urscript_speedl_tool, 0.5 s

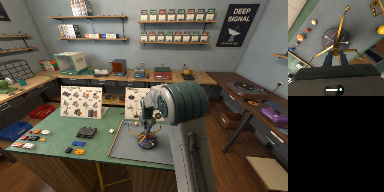R 21 575 492, 0 100 0, 71 0 -70, 23. Base. Camera 717, 0 53 85, 100 0 0

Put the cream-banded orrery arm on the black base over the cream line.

speedl(in_tool([0.001, -0.001, 0.024, 0.00, 0.00, 0.00]), a=5)
rq_move(255)
set_base([0.000, 0.000, 0.000])
